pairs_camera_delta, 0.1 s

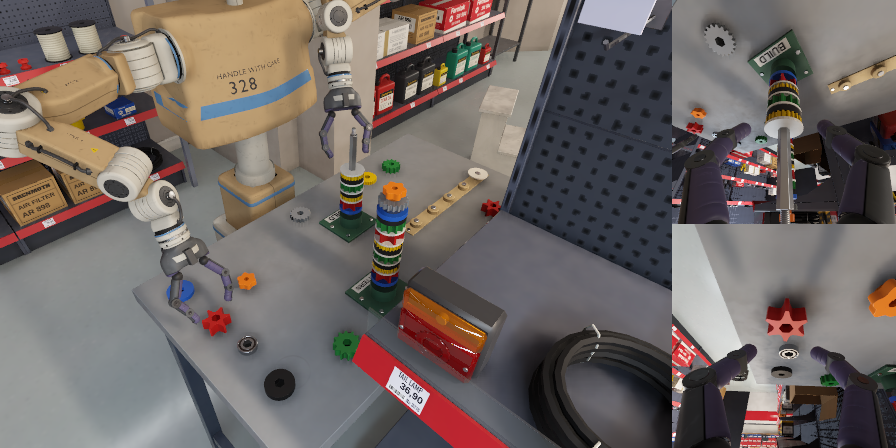R -253 165 867, 36 88 30, 68 -47 56, 60, tips 0 -39 146, 0 38 147. L 29 -185 1067, 12 97 20, 96 -17 22, 75, tips 0 46 146, 0 -46 147. Base. Camera 754, 1 -76 -65

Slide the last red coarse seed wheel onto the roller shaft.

R: position x=+0 y=+0 z=+0 grip=+1 thumb thumb_x=+0 thumb_y=+0 thumb_z=+0 index index_x=+0 index_y=+0 index_z=-1 | L: position x=-4 y=-17 z=+5 rotation rx=+0.3 ry=+0.0 rz=+0.0 thumb thumb_x=+0 thumb_y=+0 thumb_z=+0 index index_x=+0 index_y=+0 index_z=+0
